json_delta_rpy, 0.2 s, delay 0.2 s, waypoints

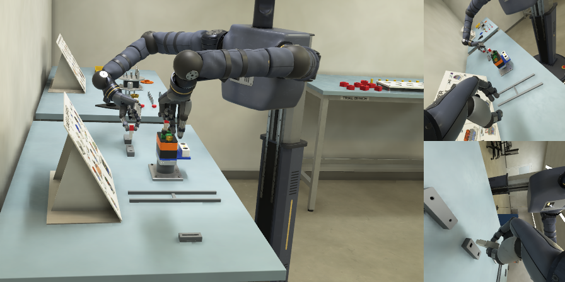R 386 -293 937, 27 60 -75, -89 46 5, 4, tips 17 33 125, 16 60 126, 7 44 65, -10 42 57, -22 41 52. L 582 291 1088, 0 0 -100, 34 94 0, 26, tips 14 -26 124, 24 -67 125, 6 -67 125, -10 -40 66, -22 -39 60. Base. Camera 1465 1550 1490, -60 -76 -27, -79 60 8

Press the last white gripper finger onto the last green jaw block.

{"right": {"position": {"x": 3.5, "y": 2.9, "z": -0.5}, "rotation": {"roll": 6.2, "pitch": -3.4, "yaw": 0.3}, "grip": 0.00, "thumb": {"thumb_x": 0.5, "thumb_y": 5.5, "thumb_z": -1.3}, "index": {"index_x": 0.7, "index_y": -5.7, "index_z": -1.5}, "middle": {"middle_x": 0.0, "middle_y": 0.0, "middle_z": 1.2}, "ring": {"ring_x": -0.1, "ring_y": -0.1, "ring_z": 1.0}, "little": {"little_x": 0.5, "little_y": -0.2, "little_z": 1.1}}, "left": {"position": {"x": 0.1, "y": -0.1, "z": -0.4}, "rotation": {"roll": 0.2, "pitch": -0.2, "yaw": -0.6}, "thumb": {"thumb_x": -0.2, "thumb_y": 0.2, "thumb_z": 0.0}, "index": {"index_x": 0.0, "index_y": 0.1, "index_z": 0.0}, "middle": {"middle_x": 0.0, "middle_y": 0.5, "middle_z": 0.2}, "ring": {"ring_x": -0.1, "ring_y": -0.9, "ring_z": -0.7}, "little": {"little_x": 0.2, "little_y": 0.0, "little_z": 0.1}}, "base": {"forward": 0.0, "left": 0.1, "turn_left": 0.0}}
